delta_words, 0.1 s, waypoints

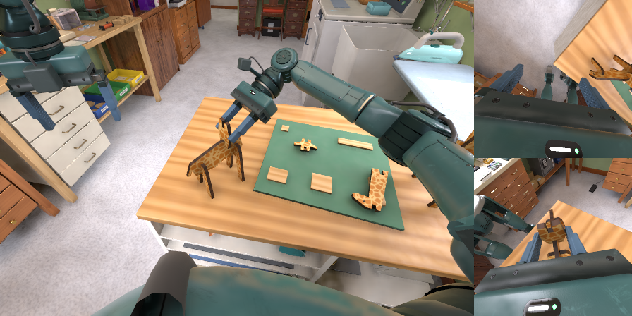R -24 325 410, -67 57 -47, -57 0 82, 47. L -299 239 341, 0 100 0, 97 0 26, 110. Base. Camera 1334, 0 72 70, 100 0 0

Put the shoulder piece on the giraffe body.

R down 6 tipaway 0 close 9 B500500500
